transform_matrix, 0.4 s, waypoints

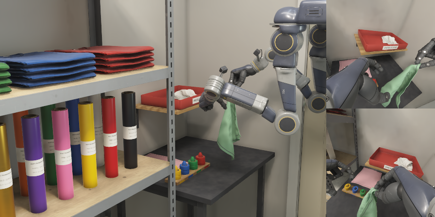R 408 -8 1151, 12 47 -87, 99 0 14, 0, tips 15 36 125, 24 50 126, 4 49 127, -10 43 56, -22 42 51. L 410 131 1099, -10 -76 -64, -99 13 0, 60, tips 15 -9 124, 24 -84 126, 6 -84 125, -10 -40 66, -21 -39 59. Base. Camera -461 1659 1490, 59 -77 -22, -80 -61 -2
right matrix: -0.067 0.991 0.118 0.408 0.883 0.003 0.470 -0.008 0.465 0.136 -0.875 1.151; gripper: 0.000; thumb: 0.015 0.036 0.125; index: 0.024 0.050 0.126; middle: 0.004 0.049 0.127; ring: -0.010 0.043 0.056; little: -0.022 0.042 0.051
left matrix: -0.083 -0.991 -0.100 0.410 -0.635 0.130 -0.761 0.131 0.768 0.001 -0.640 1.099; gripper: 0.060; thumb: 0.015 -0.009 0.124; index: 0.024 -0.084 0.126; middle: 0.006 -0.084 0.125; ring: -0.010 -0.040 0.066; little: -0.021 -0.039 0.059
base: 0.000 0.000 0.000

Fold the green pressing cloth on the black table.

right matrix: -0.067 0.991 0.119 0.408 0.883 0.003 0.470 -0.008 0.465 0.136 -0.875 1.151; thumb: 0.017 0.058 0.117; index: 0.021 0.040 0.122; middle: 0.005 0.038 0.121; ring: -0.010 0.044 0.056; little: -0.021 0.042 0.051
left index: 0.024 -0.085 0.125; ring: -0.010 -0.040 0.065
